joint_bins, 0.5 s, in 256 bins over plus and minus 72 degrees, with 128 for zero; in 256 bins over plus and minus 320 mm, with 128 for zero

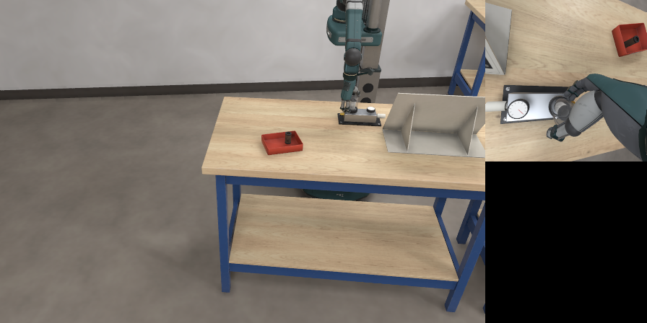R joints -85 66 59 55 38, 79 620 956, -41 -44 -80, 54 58 -60, 75, tips 16 2 124, 21 92 125, 4 91 125. Torso joints 775. Base. Camera 494 2543 1960, 5 -82 -58, -100 -5 -1

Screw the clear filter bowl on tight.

123 135 113 136 32 200 128 128 128 128 128 128 128 128 128 128 128 128 128
